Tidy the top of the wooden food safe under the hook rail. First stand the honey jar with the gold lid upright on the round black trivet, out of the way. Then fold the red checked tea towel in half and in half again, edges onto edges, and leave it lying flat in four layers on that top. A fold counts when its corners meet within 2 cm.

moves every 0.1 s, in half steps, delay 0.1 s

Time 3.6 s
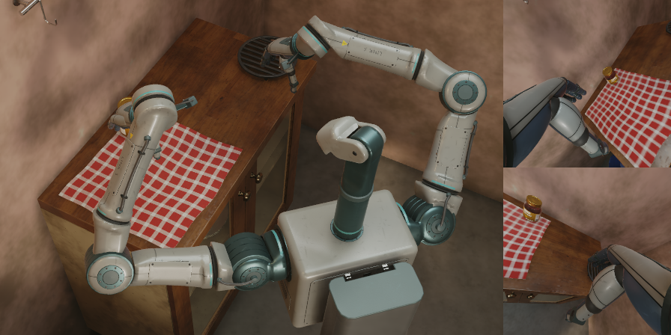C551 R522808571500600500438500578093t515490622i521603619m504605623r487605619l472601598e619771522 L445790503500600500562500422093t515510622i521397619m504395623r487394619l472398598e434807432

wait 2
R498498503502500504500
R492492509505500508500
R489488514509502512500
R484482519513502517500
R479474523515502521500e513514510
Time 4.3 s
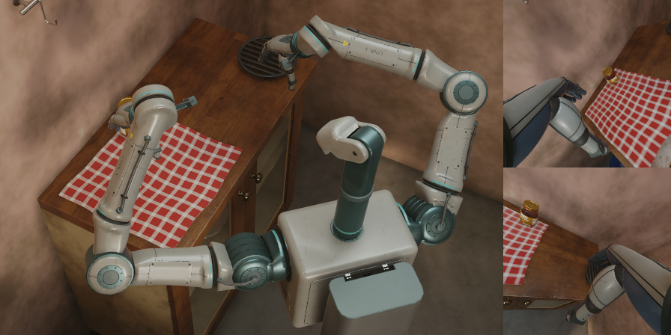C551 R520806573495600504438494578093t515490622i521603619m504605623r487605619l472601598e620772523 L445790503500600500562500422093t515510622i521397619m504395623r487394619l472398598e434807432

R476466525519500527500
R474458524520498533500
R473450521521496538500
R472438516523494544500e525526513
R474432508523492547500
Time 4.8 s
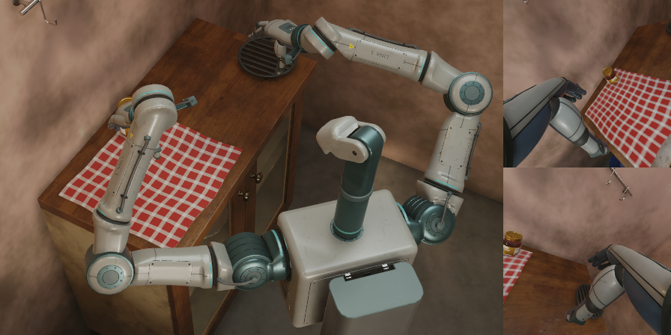C551 R512794580464591522444460573093t515490622i521603619m504605623r487605619l472602598e626777526 L445790503500600500562500422093t515510622i521397619m504395623r487394619l472398598e434807432

R478422501523486551500
R485418491522480553500
R495422481520476552500
R502426469517470550500e533536508
R511434455515464544500e534532502
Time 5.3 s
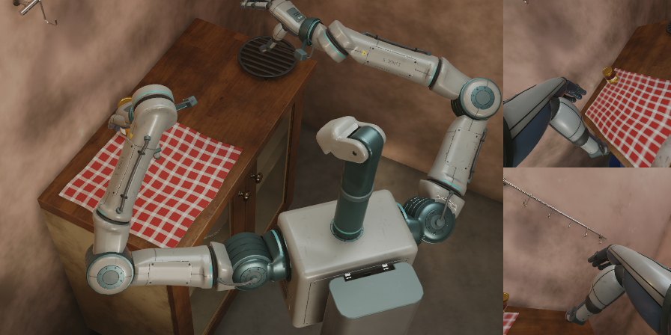C551 R506774579427562529460427555093t515490622i521603619m504605623r487605619l472602598e632785529 L445790503500600500562500422093t515510622i521397619m504395623r487394619l472398598e434807432

R522448441515456537500e536538503
R529468429513452529500
R537486422512450519500e535542500
R545506417512448507500e535538496
R550528416511448493500e536536491
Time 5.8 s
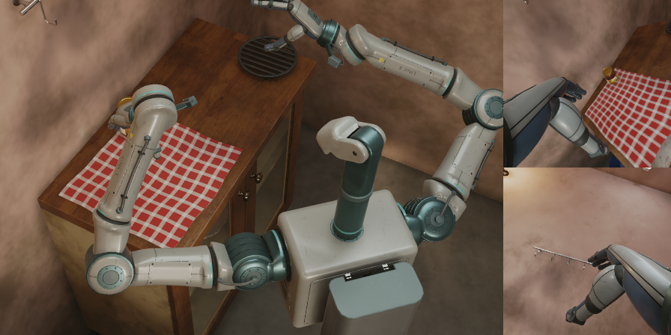C551 R512760561406533501468410530093t515490622i521603619m504605623r487605619l472602598e642794529 L445790503500600500562500422093t515510622i521397619m504395623r487394619l472398598e434807432

R558540423510452483500e534534490
R561554437510460471500e532532486
R564562455511472462500e530526485
R566570472509482454500e528524484
R568576492508494449500e525520482
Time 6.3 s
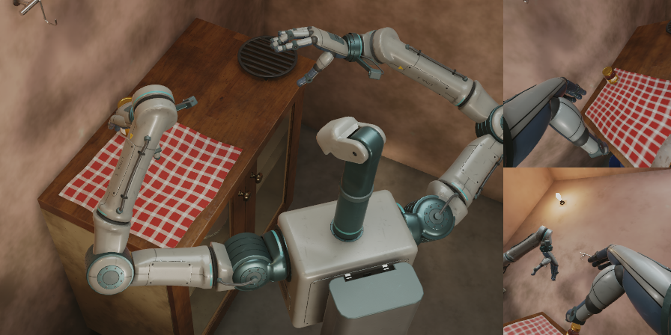C551 R528773541420552470444417504093t515490622i521603619m504605623r487605619l472602598e651803525 L445790503500600500562500422093t515510622i521397619m504395623r487394619l472398598e434807432

R573582511506506443500e526520480
R575578526504516442500e523516481
R578574537502524445500e521514480
R580566546503532448500e519516481
R583558552504540451500e517514483
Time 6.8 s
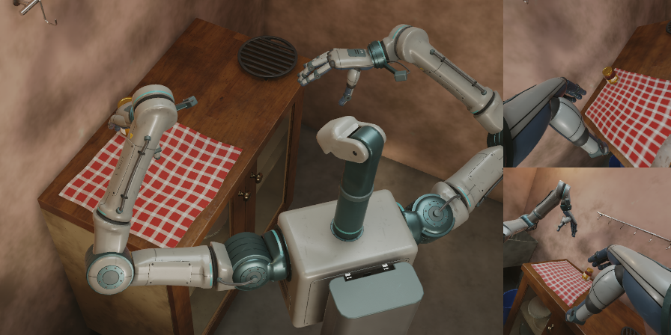C551 R549795544453585478412454508093t515490622i521603619m504605623r487605619l472602598e658809519 L445790503500600500562500422093t515510622i521397619m504395623r487394619l472398598e434807432

R582546554503544455500
R580538553504544463500e515506483
R578530549505544468500
R574522544505544473500e510508487
R568514538505540475500
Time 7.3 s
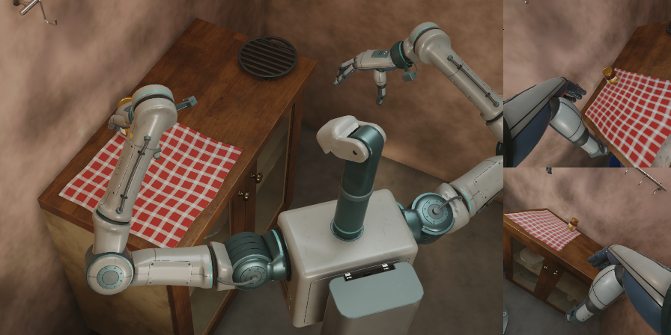C551 R573809559483598493411488545093t515490622i521603619m504605623r487605619l472602598e663812514 L445790503500600500562500422093t515510622i521397619m504395623r487394619l472398598e434807432

R557510530504534481500
R547506523504528486500e504506493
R536504517504520489500
R525502513502514492500
R510498506
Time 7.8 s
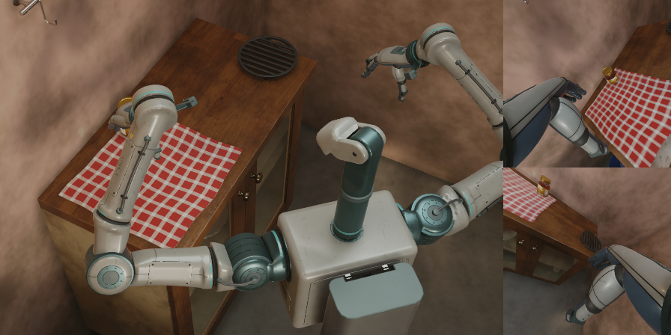C551 R589812567498600499428499570093t515490622i521603619m504605623r487605619l472602598e665814511 L445790503500600500562500422093t515510622i521397619m504395623r487394619l472398598e434807432

R502500501501502498500
hold
R500500500
hold
L496502502501498498500
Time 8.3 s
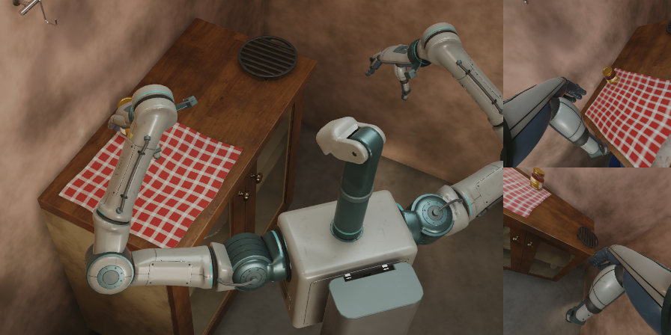C551 R590811568500600500431500572093t515490622i521603619m504605623r487605619l472602598e665813511 L445790503500600500562500422093t515510622i521397619m504395623r487394619l472398598e434807432

L489508507507494497500
L480514509512490496500
L476518513514488492500
L475520518517488491500
L473524521519486492500
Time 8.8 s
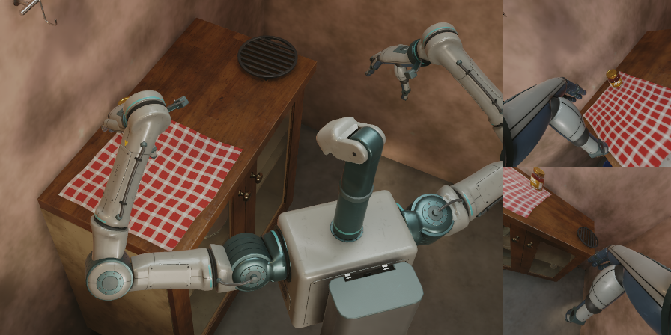C551 R590811568500600500431500572093t515490622i521603619m504605623r487605619l472602598e665813511 L441794506505599511569504428093t515510622i521397619m504395623r487394619l472398598e433813431

L471528525520484491500
L474532528521482489500
L474534531521480489500
L474538536522480487500
L475542538523480488500
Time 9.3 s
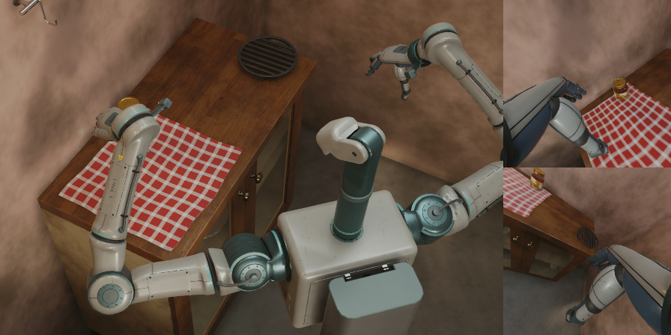C551 R590811568500600500431500572093t515490622i521603619m504605623r487605619l472602598e665813511 L434801514511595528580508441093t515510622i521397619m504395623r487394619l472398598e433820428

L476544539525480489500e506532478
L477544542525480489500
L479544543523480488500
L482546545524478487500
L483550548524478487500
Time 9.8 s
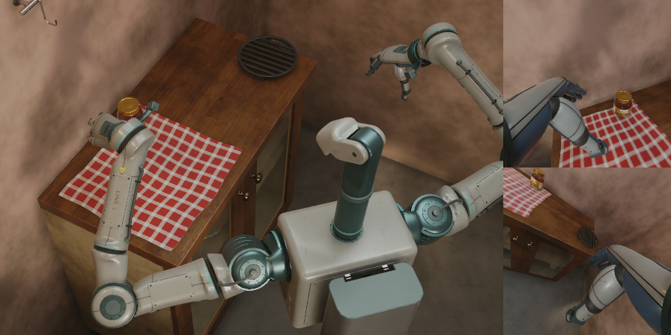C551 R590811568500600500431500572093t515490622i521603619m504605623r487605619l472602598e665814511 L428813527514585551591510459093t515510622i521397619m504395623r487394619l472398598e435828423

L485548549523480488500
L487546548523482488500
L489548549523480488500
L492548549521482489500
L496546549520484491500
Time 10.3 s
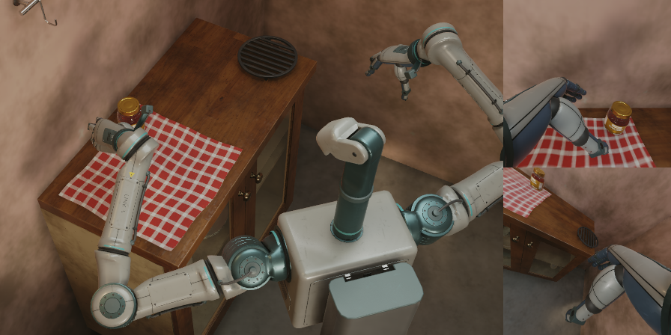C551 R590811568500600500431500572093t515490622i521603619m504605623r487605619l472602598e665814511 L424825541511571570597506478093t515510622i521397619m504395623r487394619l472398598e435831422

L500544547519484492500
L501542545517486491500
L501536540514488492500
L500528531510490495500
L499514513
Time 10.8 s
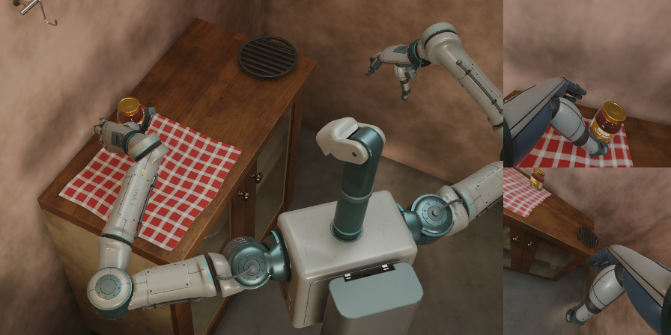C551 R590811568500600500431500572093t515490622i521603619m504605623r487605619l472602598e665814511 L424836554506558581600500492093t515510622i521397619m504395623r487394619l472398598e433825428

hold
hold
hold
L500506512
L500514523
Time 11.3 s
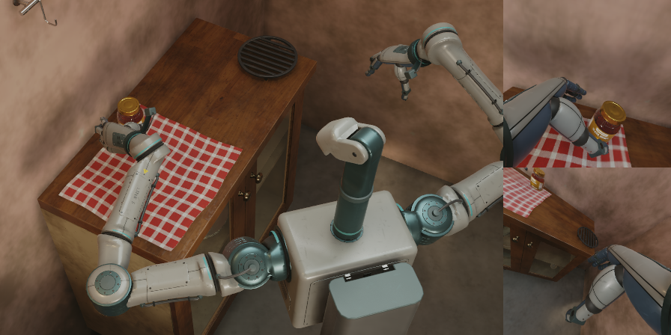C551 R590811568500600500431500572093t515490622i521603619m504605623r487605619l472602598e665814511 L424837555506558582600500493093t515510622i521397619m504395623r487394619l472398598e433825429

L500522531
L500524535
L501526538e495464536
Re500500500 L500530539
L501528538e499468541
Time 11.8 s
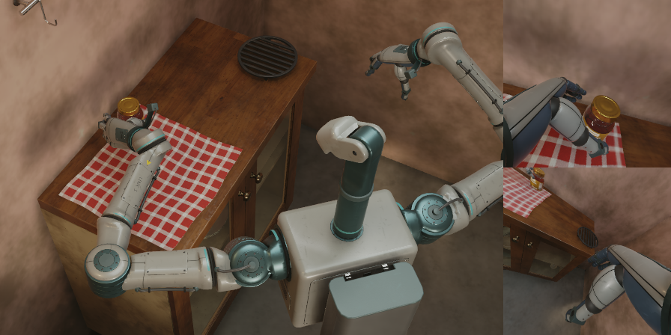C551 R590811568500600500431500572093t515490622i521603619m504605623r487605619l472602598e665813511 L424844565506558581600500492093t515510622i521397619m504395623r487394619l472398598e432817439

Re499506502 L500526535
L500518531e503474534
L500520523
L501504514
hold
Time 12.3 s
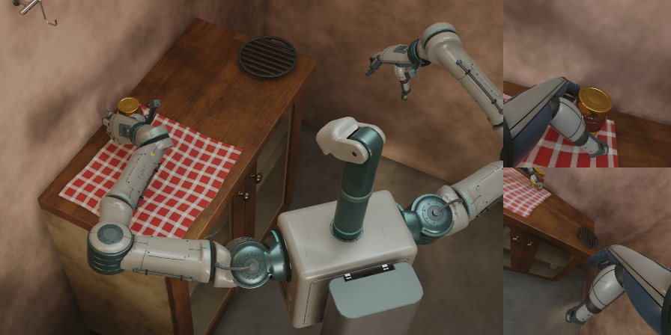C551 R590811568500600500431500572093t515490622i521603619m504605623r487605619l472602598e665813511 L424849572506558581600500493093t515510622i521397619m504395623r487394619l472398598e432812446

hold
hold
Lt500495500i500504501m500505500r500505500l500503502
hold
Lt500495500i500503501m500505500r500505500l500503502
Lt500495500m500505500r500504500l500503502
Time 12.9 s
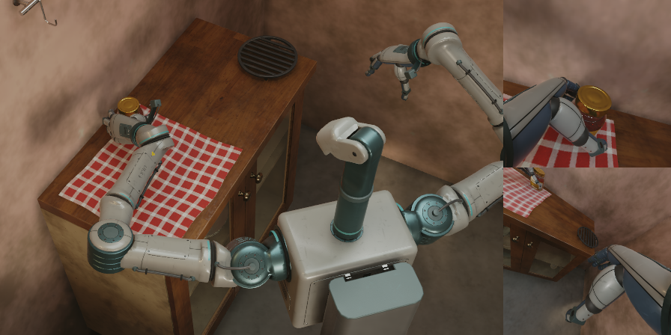C551 R590811568500600500431500572093t515490622i521603619m504605623r487605619l472602598e665813511 L424849572506558581600500493090t515505622i521400620m504399623r488399620l472401600e432812447

Lt500495500m500505500r500505500l500504502
Lt500495500i500503501m500505500r500504500l500504502
Lt500495500i500504501m500505500r500504500l500504502
Lt500496500i500504501m500505500r500504500l500504502
Lt500496500i500504501m500505500r500504500l500504502
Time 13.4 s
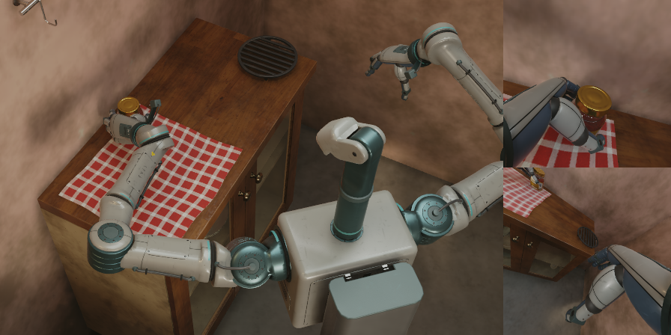C551 R590811568500600500431500572093t515490622i521603619m504605623r487605619l472602598e665813511 L424849572506558581600500493078t515498622i521404621m504407623r488406620l472407603e432812447

Lt500497500i500502501m500505500r500504500l500504502
Lt500497500i500502501m500505500r500504500l500504501
Lt500497500i500504501m500505500r500504500l500504501
Lt500501500i500505501m500505500r500504500
Lt500502500i500505501m500501500r500504500l500499500
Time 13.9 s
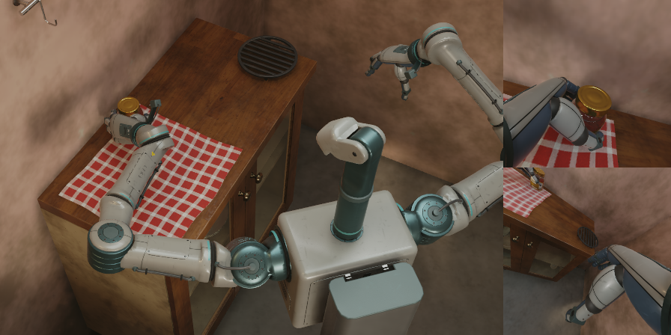C551 R590811568500600500431500572093t515490622i521603619m504605623r487605619l472602598e665813511 L424849572506558581600500493068t515494622i521409622m504414623r488412620l472414605e432812447

Lt500499500i500501500r500504500l500502501
Lt500484500i500507501m500504500
Lt501470496i499514501m500508499
Lt502461491i499520500m500512498r500505500
Lt502463491r500506500
L500498500t502461491i500521500m500514498l500502501
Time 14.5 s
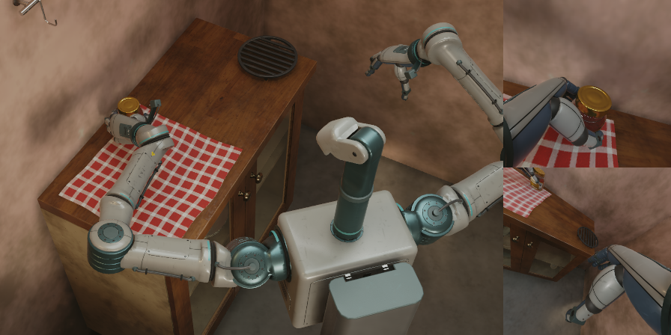C551 R590811568500600500431500572093t515490622i521603619m504605623r487605619l472602598e665813511 L424849572506558581600500493062t516492622i521414623m504415623r488415620l472416606e432812447

L500482500t502461490i500519500r500507500
L502466501
L502450501
L504446498
L505456499t503461488i500520498m501515497r501507499l500503501
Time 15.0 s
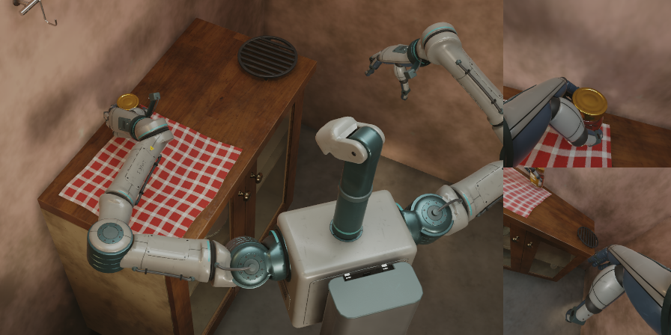C551 R590811569500600500431500572093t515490622i521603619m504605623r487605619l472602598e665813511 L424843573506558581600500493058t515490622i521416623m503417623r487415620l472418606e432811446

L508468502500502500500
L515478507500504500500
L522480511500504500500
L532480517500506500500t502462489i500517499m500516497r501509500
L541482520500506500500
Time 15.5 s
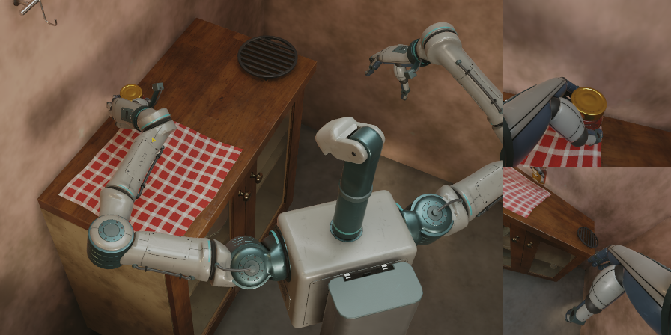C551 R590811568500600500431500572093t515490622i521603619m504605623r487605619l472602598e665813511 L428835575508558581600500490057t516489623i521418623m504417623r487415619l472421607e433808447

L550484525500506500500
L559484531500506500500
L566484537500506500500m501516497r500508499e513472548
L573486542500506500500
L576488544500506500500
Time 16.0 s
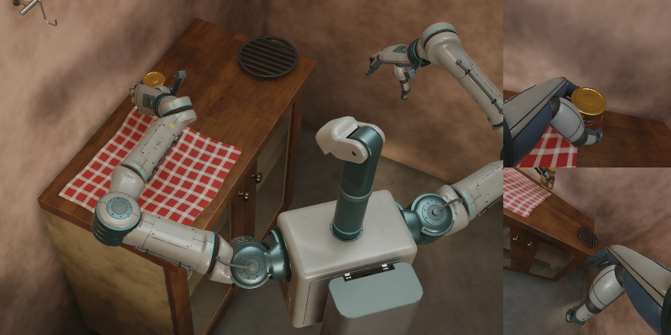C551 R590811568500600500431500572093t515490622i521603619m504605623r487605619l472602598e665813511 L444832583513557581599500484057t516489623i521417623m504417623r487415620l472421607e435801457

L580488546500508500500
L580492546500508500500
L578492545500506500500e533482562
L574494544500506500500e529498560
L569494544500508500500e527506556
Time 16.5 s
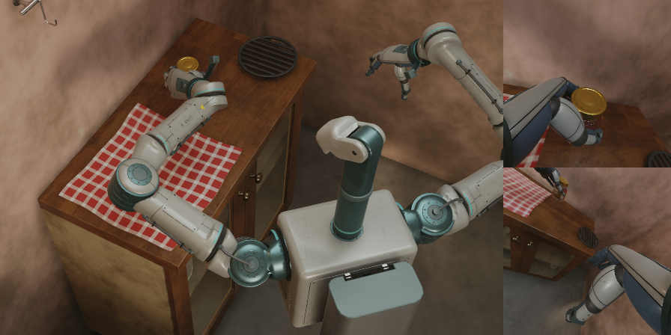C551 R590811568500600500431500572093t515490622i521603619m504605623r487605619l472602598e665813511 L465830596518557580598500478057t516489623i521417623m504417623r487415619l472421607e443794473

L563496543500508500500
L560496540500506500500e531502549
L558498539500506500500
L558500539500506500500t501463488r501509500
L557500541502506501500
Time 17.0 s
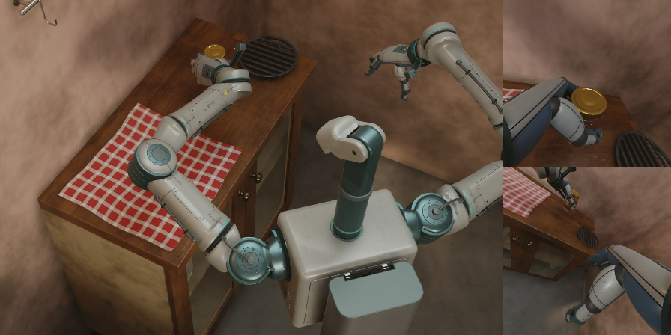C551 R590811568500600500431500572093t515490622i521603619m504605623r487605619l472602598e665813511 L482830608523558578596499472057t516489623i521417623m504417623r487415619l472421607e452794488

L555502540500506500500
L553506539500506500500e539512540
L549506539500506500500
L547510538500506500500
L547508538502506501500
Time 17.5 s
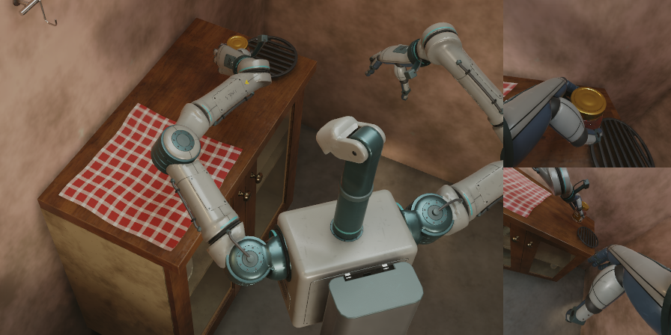C551 R590811569500600500431500572093t515490622i521603619m504605623r487605619l472602598e665813511 L497833620528558577594499467056t516488623i521417623m504416623r487415620l472421607e464796499

L544510536
L542510535500504500500
L539510533500506500500
L536508533t500463489i500518499r501508500
L531506530500504500500
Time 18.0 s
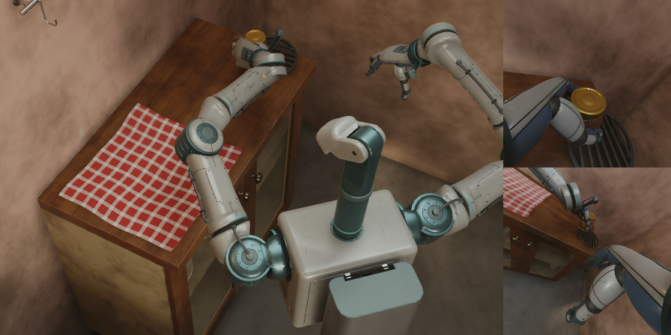C551 R590811569500600500431500572093t515490622i521603619m504605623r487605619l472602598e665813511 L510837631531558576592500462057t515488623i521417623m504416623r487415620l472421607e478801509

L531508526500504500500e534524521
L528508524m501517497l500502500
L523508521500502500500
L512502512
L503498502l501500500
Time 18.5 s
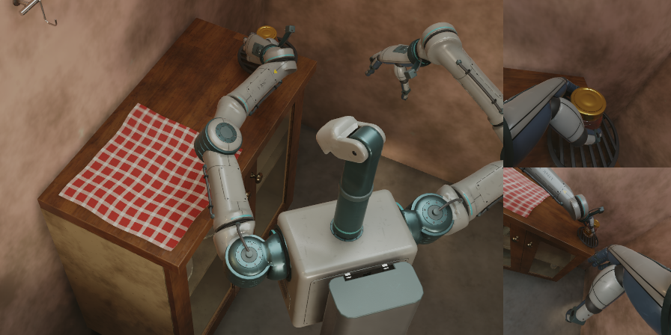C551 R590812569500600500431500572093t515490622i521603619m504605623r487605619l472602598e665813511 L517839638533558575591500459057t514488623i521417623m504416623r487414620l472421607e486806513

hold
hold
Ll499500500
hold
hold
L499494497
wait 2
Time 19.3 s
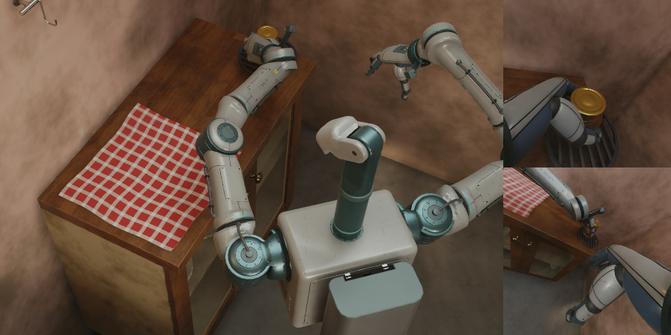C551 R590811569500600500431500572093t515490622i521603619m504605623r487605619l472602598e665813511 L517839638533558575591500460057t514488623i521417623m504416623r487414620l471420607e487806513

hold
L501498498497500501500t503463489l501501500
L503500499496500500500
L504502500494500499500
L502504501492500498500
L502506501492500498500
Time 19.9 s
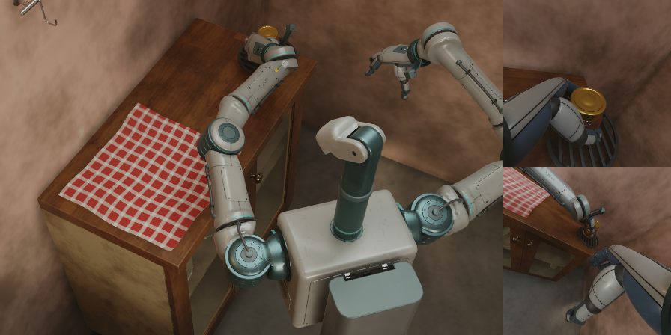C551 R590811569500600500431500572093t515490622i521603619m504605623r487605619l472602598e665813511 L517840638534559573591498460057t515488623i521417623m504416623r487414620l472420607e488806514

L503506499492500498500
L501506498492500498500
L498504499494500499500
L500504500
L501504498
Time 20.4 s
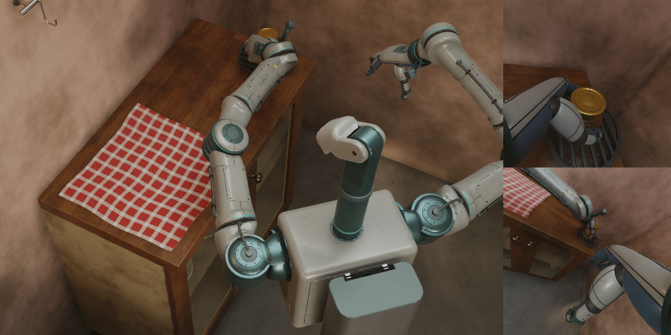C551 R590811569500600500431500572093t515490622i521603619m504605623r487605619l472602598e665813511 L518843638535564569591493460057t515488623i521417623m504416623r487414620l472420607e490808515

L501504498l499500500
L499502497
L499500497
hold
hold
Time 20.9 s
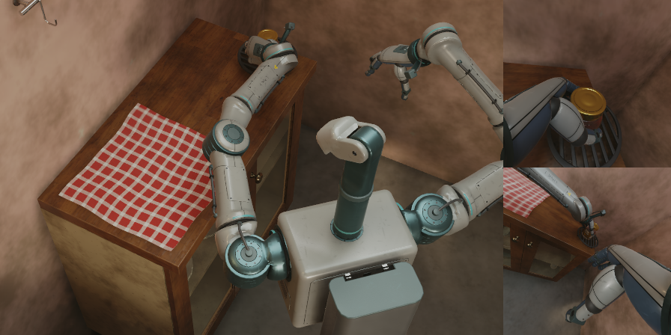C551 R590811568500600500431500572093t515490622i521603619m504605623r487605619l472602598e665813511 L518844638535564569591493460057t515488623i521417623m504416623r488414620l471420607e491809515

L500502500t502472494i500514500m500513498r501506500l501501500
Lt500490499i500505500m500504500r500502500l501500500
Lt500501500i500499500m500499500r500499500l500499500
Lt500503500i500497500m500497500r500497500l500497500
Lt500504500i500495500m500495500r500495500l500494499
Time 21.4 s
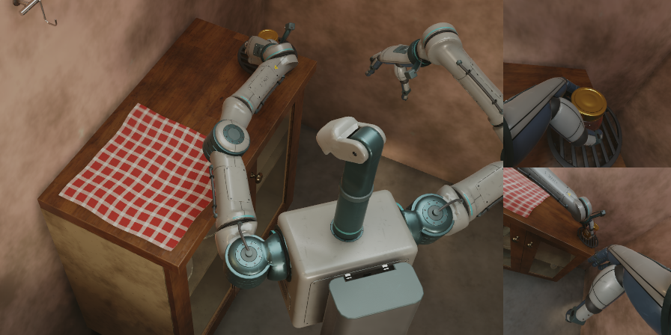C551 R590811568500600500431500572093t515490622i521603619m504605623r487605619l472602598e665813511 L518844638535564569591493460062t515492623i522415623m504414623r488413620l472419607e491809515

Lt500515498i500484497m500484499r500483500l500481493
Lt500521498i500482496m500482500r500484500l501482493
Lt500515499i500487496r500489499
Lt500505500m500494500l500494497
hold
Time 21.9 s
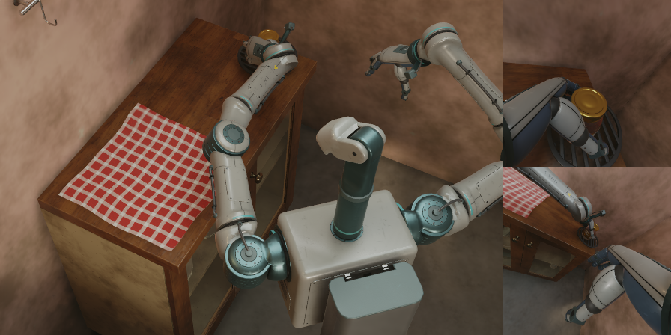C551 R590811568500600500431500572093t515490622i521603619m504605623r487605619l472602598e665813511 L518844638535564569591493460093t515511621i522397619m504396623r488395620l473400599e491809515

Lr500499500
hold
hold
L498492492
L493482484
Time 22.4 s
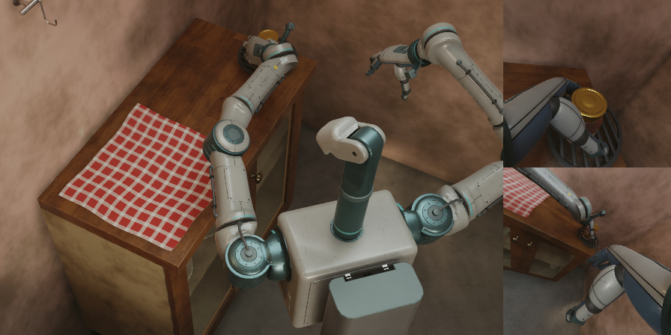C551 R590811568500600500431500572093t515490622i521603619m504605623r487605619l472602598e665813511 L518844638535564568591493460093t515510622i522396618m504395623r488394620l472398598e490808514

L487476478
L486474473
L485470470
L484470469e459478480
L484468469
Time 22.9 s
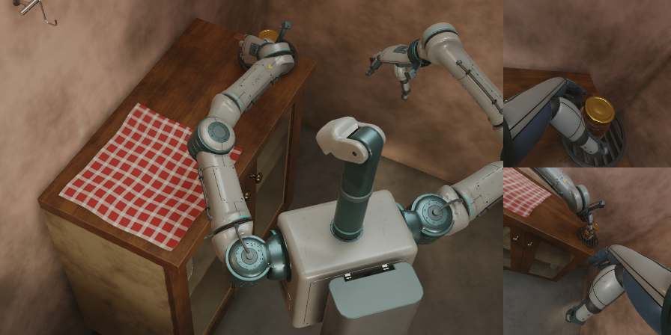C551 R590811568500600500431500572093t515490622i521603619m504605623r487605619l472602598e665813511 L514837631535564569591493460093t515510622i522396618m504395623r488394620l472398598e482802511

L484468469
L485470470
L486472473
L487476476
L490482482
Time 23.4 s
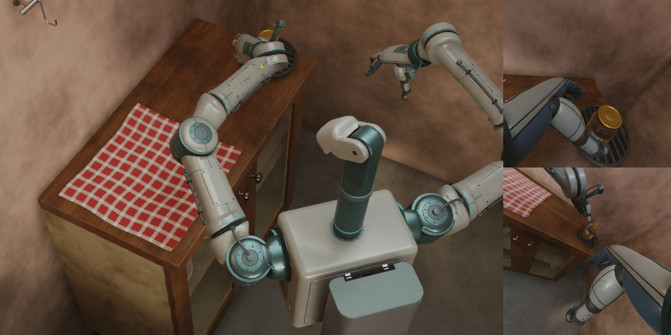C551 R590811568500600500431500572093t515490622i521603619m504605623r487605619l472602598e666813510 L510829623535564569591493460093t515510622i522396618m504395623r488394620l472398598e473796505

L496492491
hold
L500500500
hold
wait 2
L499500502
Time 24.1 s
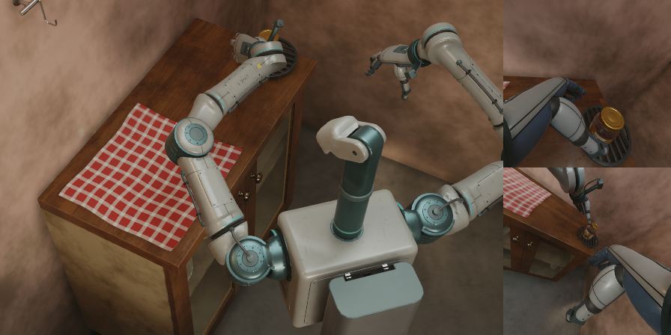C551 R590811568500600500431500572093t515490622i521603619m504605623r487605619l472602598e665813511 L509827621535564569591493460093t515510622i522396618m504395623r488394620l472398598e471794503

hold
hold
hold
R496502502t500512500i500489503m500488500r500488500l500492504 L486500485497500501500t500488500i499511503m500512499r500512500l500509505
R491504507500498500500 L471500466493502503500m500512500e465498477
R486504508t500511500i500490503m500489500r500490499l500492504 L461498456492502505500t500489500i500509503m500511500l500509504
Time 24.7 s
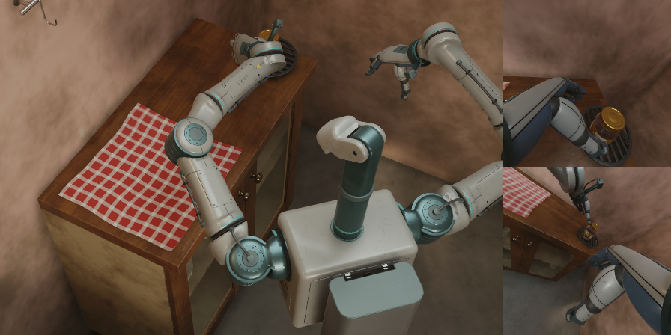C551 R590812569500600500431500572093t515493622i521601620m504602623r488602620l472600599e665813511 L508827620535565568591493460093t515507622i521398619m504398623r488397620l472400599e470794502

R483506509500498500500t500512500i500492502m500488500r500490499l501494503 L458498454490502505500t500488500i500515502m500512500r500508499l500510504
R481506508500496500500t500511500i500490501m500488500r500488500l501493503 L457498451489502507500t500489500m500511500r500510500l500509503
R481508508500496500500t500509500i500489501m500490500r500489500l501491503 L456502448487500506500t500490500i500509501m500510500r500511500l500507502
R476508509500496500500t500506500i500496500r500495500l500496501 L452500443487500506500t500494500i500504500r500504500l500503501e457498458
R472508509i500497500r500498500l500496501e485504521 L448498439487502506500t500502500i500503500m500501500r500504500l500502501
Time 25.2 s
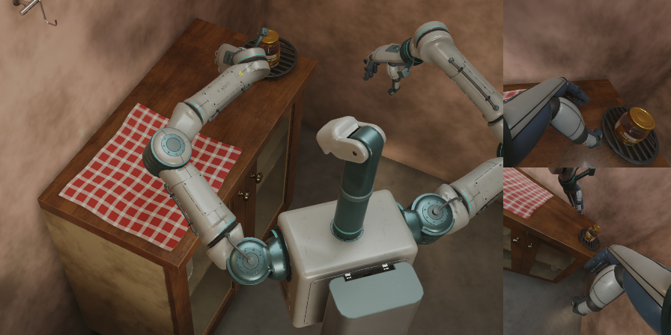C551 R586813571500600500428500570056t515511622i521583623m504582623r488583619l472587605e663812514 L496827607532572561591494459056t515488622i521418623m504417623r488415620l472415606e459791492

R467508508500496500500t500498500l500497501 L447500438486502508500t501491499i500510499m500504499
R463510508500496500500t500499500i500498500 L446502435485502510500t500499500i500499500m500501500
R461510507502496501500i500501500m500499500 L447500433483502509500i500499500m500501500
R459512506502496501500t501510499i500496500m500497500 L445500432483502509500t499502500i500495500m500499500
R455514505500496500500t500504500i500501500m500499500 L445500432483502509500
